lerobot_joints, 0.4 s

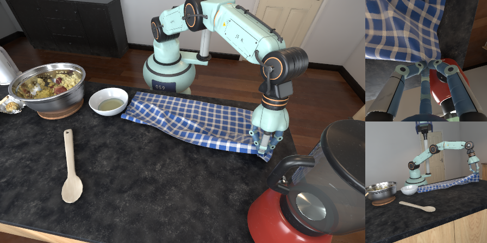R joints -38 54 40 -6 67 -7, 582 441 125, 20 12 -97, 67 70 22, 0, tips 0 -6 147, 8 7 147, -6 1 147. Torso joints 292. Camera 944 243 570, -69 -9 -72, -17 99 3
{"j1.pos": -37.8, "j2.pos": 53.9, "j3.pos": 40.2, "j4.pos": -6.3, "j5.pos": 67.3, "j6.pos": -7.0, "grip.pos": 0, "thumb_x.pos": 0.0, "thumb_y.pos": -6.1, "thumb_z.pos": 147.0, "index_x.pos": 7.7, "index_y.pos": 6.6, "index_z.pos": 147.2, "middle_x.pos": -6.2, "middle_y.pos": 1.5, "middle_z.pos": 146.8, "t1.pos": 292.3}

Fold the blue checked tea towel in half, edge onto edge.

{"j1.pos": -43.0, "j2.pos": 52.2, "j3.pos": 38.9, "j4.pos": -5.2, "j5.pos": 78.6, "j6.pos": 7.1, "grip.pos": 26, "thumb_x.pos": 0.0, "thumb_y.pos": 20.6, "thumb_z.pos": 128.3, "index_x.pos": -24.2, "index_y.pos": -14.2, "index_z.pos": 119.3, "middle_x.pos": 26.0, "middle_y.pos": -14.8, "middle_z.pos": 118.6, "t1.pos": 292.3}
